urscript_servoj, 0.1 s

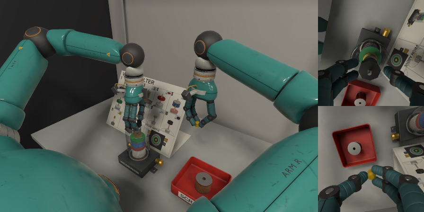R joints 120 63 -67 99 110 -104 -6, 467 -142 241, 0 0 -100, 28 96 0, 5, tips 0 -14 145, 12 9 146, -12 9 147. L joints 138 57 -92 108 -60 82 87, 415 64 201, -1 0 -100, 98 18 -1, 43, tips 0 30 145, 12 -29 147, -12 -29 147. Torso joints 427. Base. Camera 0 -261 563, 76 43 -50, 49 -87 0
servoj([2.0965, 1.0940, -1.1674, 1.7330, 1.9274, -1.8082, -0.1122]) # right
rq_move(245) # right
set_thumb([0.000, -0.014, 0.145]) # right
set_index([0.012, 0.009, 0.146]) # right
set_middle([-0.012, 0.009, 0.147]) # right
servoj([2.4109, 0.9863, -1.6058, 1.8911, -1.0420, 1.4372, 1.5147]) # left
rq_move(168) # left
set_thumb([0.000, 0.030, 0.145]) # left
set_index([0.012, -0.029, 0.147]) # left
set_middle([-0.012, -0.029, 0.147]) # left
set_torso([0.427])
set_base([0.000, 0.000, 0.0000])

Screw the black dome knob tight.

servoj([2.0946, 1.0922, -1.1686, 1.7311, 1.9257, -1.8069, -0.1137]) # right
rq_move(255) # right
set_thumb([0.000, -0.010, 0.144]) # right
set_index([0.012, 0.006, 0.145]) # right
set_middle([-0.012, 0.006, 0.146]) # right
servoj([2.4684, 0.9796, -1.6822, 1.8871, -1.0089, 1.3977, 1.9756]) # left
set_index([0.012, -0.030, 0.147]) # left
set_middle([-0.012, -0.030, 0.147]) # left
set_base([0.000, 0.000, 0.0002])
